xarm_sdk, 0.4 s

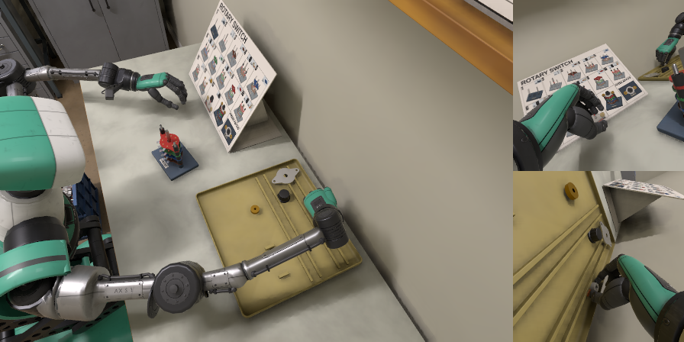R 798 -298 22, 50 -2 -87, 2 100 0, 6, tips 15 31 124, 16 61 125, 6 44 70, -10 40 62, -21 40 56. L 569 224 78, 50 -43 -75, -75 22 -63, 20, tips 15 -30 124, 21 -64 125, 4 -65 125, -12 -65 122, -27 -67 109. Base. Camera 432 -577 806, 27 51 -82, 89 -45 2
right.set_servo_cartesian([798.0, -298.2, 21.9, -179.7, 29.9, 178.7])
right.set_gripper_position(56)
right.move_thumb(15.3, 31.1, 124.0)
right.move_index(16.0, 61.4, 125.2)
right.move_middle(6.3, 43.5, 69.9)
right.move_ring(-10.2, 40.4, 61.8)
right.move_little(-20.7, 39.8, 55.6)
left.set_servo_cartesian([569.4, 223.8, 78.0, -140.0, -12.3, -116.3])
left.set_gripper_position(174)
left.move_thumb(14.8, -29.5, 124.3)
left.move_index(21.0, -63.9, 125.2)
left.move_middle(4.1, -64.6, 124.9)
left.move_ring(-12.4, -65.0, 121.7)
left.move_little(-27.4, -67.1, 109.3)
base.move(0.0, 0.0, 0.0)

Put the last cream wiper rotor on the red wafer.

right.set_servo_cartesian([792.3, -292.2, 62.7, -179.7, 29.9, 176.6])
right.set_gripper_position(0)
right.move_thumb(16.8, 42.1, 120.7)
right.move_index(17.5, 50.8, 121.8)
right.move_middle(6.3, 43.5, 65.6)
right.move_ring(-10.2, 40.8, 58.6)
right.move_little(-20.8, 40.0, 53.3)
left.set_servo_cartesian([569.3, 223.9, 78.1, -140.0, -12.3, -116.3])
left.set_gripper_position(177)
left.move_thumb(14.8, -29.3, 124.3)
left.move_index(21.0, -64.0, 125.3)
left.move_middle(4.1, -64.1, 124.9)
left.move_ring(-12.5, -65.2, 121.7)
base.move(0.1, 0.0, 0.0)
